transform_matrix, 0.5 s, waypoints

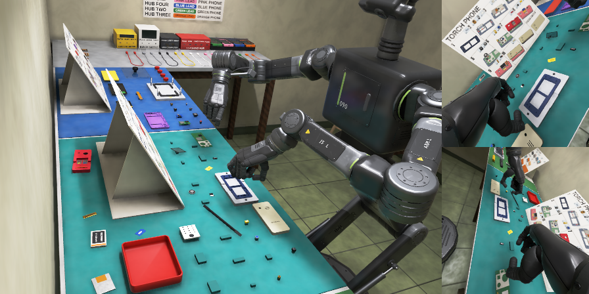R 411 -254 108, 0 1 -100, 50 86 0, 17, tips 17 25 106, 17 70 107, 6 43 75, -10 40 66, -22 39 60. L 444 44 74, 0 -1 -100, -90 43 0, 17, tips 17 -25 106, 17 -70 107, 6 -43 74, -10 -40 66, -21 -39 60. Base. Camera 908 789 634, -39 -79 -47, -91 39 12
right matrix: -0.864 0.504 -0.002 0.411 0.504 0.864 0.006 -0.254 0.005 0.004 -1.000 0.108; gripper: 0.017; thumb: 0.017 0.025 0.106; index: 0.017 0.070 0.107; middle: 0.006 0.043 0.075; ring: -0.010 0.040 0.066; little: -0.022 0.039 0.060
left matrix: -0.429 -0.903 0.003 0.444 -0.903 0.429 -0.006 0.044 0.004 -0.005 -1.000 0.074; gripper: 0.017; thumb: 0.017 -0.025 0.106; index: 0.017 -0.070 0.107; middle: 0.006 -0.043 0.074; ring: -0.010 -0.040 0.066; little: -0.021 -0.039 0.060
base: 0.000 0.000 0.000

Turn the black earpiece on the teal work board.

right matrix: -0.946 0.325 0.000 0.419 0.325 0.946 0.001 -0.232 0.000 0.001 -1.000 0.085; gripper: 0.009; thumb: 0.017 0.029 0.106; index: 0.017 0.064 0.107; middle: 0.006 0.044 0.075; little: -0.021 0.039 0.060
left matrix: -0.570 -0.821 0.001 0.457 -0.821 0.570 -0.002 0.127 0.001 -0.002 -1.000 0.069; gripper: 0.005; thumb: 0.017 -0.030 0.105; index: 0.018 -0.063 0.106; ring: -0.010 -0.040 0.065; little: -0.021 -0.039 0.059
